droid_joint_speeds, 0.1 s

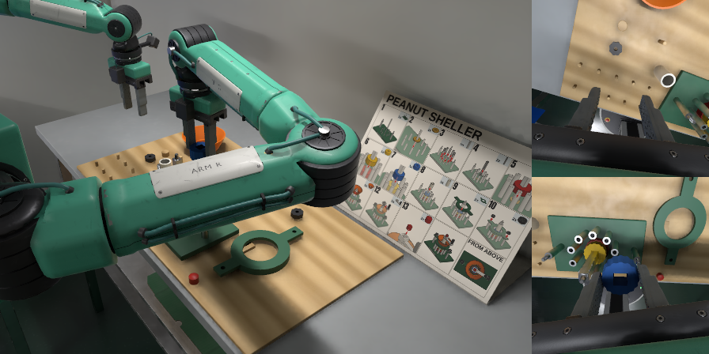R joints 96 33 -81 111 -81 100 -104, 506 -94 224, 0 0 -100, 6 -100 0, 45. L joints 118 44 -116 105 108 -79 56, 569 223 190, 0 -1 -100, 1 -100 1, 51. Torso joints 622. Camera -71 -777 723, 63 55 -54, 66 -75 1

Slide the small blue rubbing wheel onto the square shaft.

[0.00, -0.06, 0.00, -0.03, 0.00, 0.00, 0.03, 0.65, 0.00, 0.00, 0.00, 0.00, 0.00, 0.00, 0.00, 0.54, 0.000]
